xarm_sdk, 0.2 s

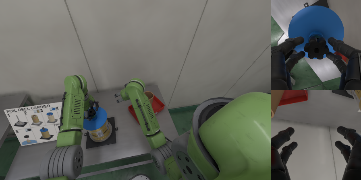R 558 -216 330, 57 -2 -82, 4 100 0, 89, tips 19 -53 147, 18 53 147, -18 53 147, -18 -52 147. L 563 16 297, 0 0 -100, 69 -73 0, 49, tips 18 32 147, 18 -33 146, -18 -32 147, -18 32 146. Base. Camera 103 -39 927, 58 -32 -75, -48 -88 0
right.set_servo_cartesian([557.6, -215.9, 330.4, 179.7, 34.5, 177.5])
right.set_gripper_position(601)
right.move_thumb(18.7, -52.7, 146.8)
right.move_index(18.4, 52.5, 146.9)
right.move_middle(-18.4, 52.7, 146.9)
right.move_ring(-18.4, -52.3, 147.0)
left.set_servo_cartesian([562.8, 16.4, 296.9, 179.8, 0.0, 43.4])
left.set_gripper_position(329)
left.move_thumb(18.4, 32.3, 146.7)
left.move_index(18.4, -32.6, 146.1)
left.move_middle(-18.4, -32.4, 146.8)
left.move_ring(-18.4, 32.3, 146.4)
base.move(0.0, 0.0, 0.0)

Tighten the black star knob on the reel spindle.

right.set_servo_cartesian([557.5, -215.9, 330.5, 179.8, 34.5, 177.5])
right.set_gripper_position(603)
right.move_thumb(18.7, -53.5, 146.7)
right.move_index(18.4, 52.6, 146.8)
right.move_middle(-18.4, 53.1, 146.9)
right.move_ring(-18.4, -52.6, 147.0)
left.set_servo_cartesian([563.1, 16.1, 296.9, 179.9, 0.0, 70.9])
left.set_gripper_position(326)
left.move_middle(-18.4, -32.3, 146.9)
left.move_ring(-18.4, 32.4, 146.3)
